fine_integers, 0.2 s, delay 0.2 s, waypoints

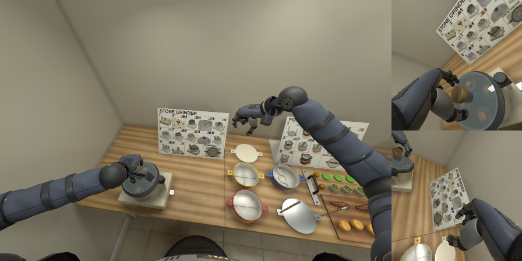R 534 -190 377, 0 0 -100, 69 72 0, 27, tips 14 18 124, 15 75 126, 6 44 74, -10 40 66, -21 40 60. L 418 262 221, 0 17 -98, -100 2 0, 66, tips 15 -6 124, 24 -87 126, 6 -87 125, -10 -40 66, -21 -39 60. Base. Head 0 49. Camera 128 0 828, 66 0 -75, 0 -100 0
53411,-19006,37651,-11654,-29149,57,2666,1434,1778,12401,1495,7526,12565,602,4363,7432,-977,4009,6570,-2148,3954,5978,41817,26182,22055,-21032,21547,1842,6625,1474,-606,12430,2390,-8732,12567,641,-8731,12542,-974,-4029,6579,-2097,-3883,5979,0,0,0,12,8495

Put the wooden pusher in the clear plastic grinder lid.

53389,-19018,37640,-11527,-29169,4,2709,1361,1700,12399,1490,7506,12564,599,4366,7444,-980,4002,6525,-2182,3963,5914,41839,26190,22192,-21195,21393,1936,7005,1478,-213,12432,2389,-9143,12567,644,-9177,12545,-980,-4019,6572,-2081,-3885,5987,2,0,2,-11,8484
